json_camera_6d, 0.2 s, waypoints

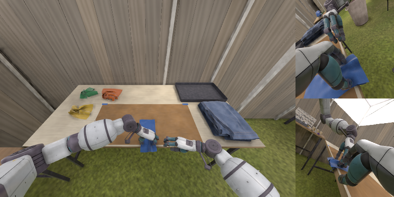R 148 329 674, -61 44 66, -73 -64 -25, 46, tips 21 25 153, 30 91 155, 6 91 155. L 4 325 726, 1 74 67, -100 1 1, 62, tips 22 -15 153, 30 -96 154, 6 -99 154. Base. Head 0 42. Camera 1549, 0 -74 -67
{"right": {"position": [0.148, 0.329, 0.674], "rotation": [-0.307, 0.633, -0.711, -0.729, -0.636, -0.252], "gripper": 0.046, "thumb": [0.021, 0.025, 0.153], "index": [0.030, 0.091, 0.155], "middle": [0.006, 0.091, 0.155]}, "left": {"position": [0.004, 0.325, 0.726], "rotation": [0.003, 0.667, -0.745, -1.000, 0.011, 0.006], "gripper": 0.062, "thumb": [0.022, -0.015, 0.153], "index": [0.030, -0.096, 0.154], "middle": [0.006, -0.099, 0.154]}, "base": [0.000, 0.000, 0.000], "head": [-0.001, 0.732]}

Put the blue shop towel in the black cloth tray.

{"right": {"position": [0.148, 0.329, 0.674], "rotation": [-0.307, 0.633, -0.711, -0.729, -0.636, -0.252], "gripper": 0.046, "thumb": [0.021, 0.026, 0.153], "index": [0.030, 0.091, 0.155], "middle": [0.006, 0.091, 0.155]}, "left": {"position": [0.004, 0.325, 0.726], "rotation": [0.003, 0.667, -0.745, -1.000, 0.011, 0.006], "gripper": 0.060, "thumb": [0.022, -0.016, 0.153], "index": [0.030, -0.095, 0.154], "middle": [0.006, -0.098, 0.154]}, "base": [0.000, 0.000, 0.000], "head": [-0.001, 0.731]}
